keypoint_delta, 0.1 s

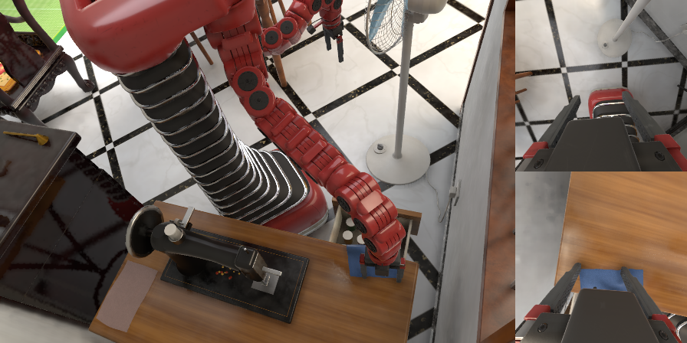R 67 1057 313, -2 100 -10, -98 0 20, 76. L 43 1037 1203, 0 100 0, 42 0 -91, 80. Camera 1811, -21 81 54, 97 26 0

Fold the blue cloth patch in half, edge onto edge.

R492504504501501493495501508 L500500500500500500500500500
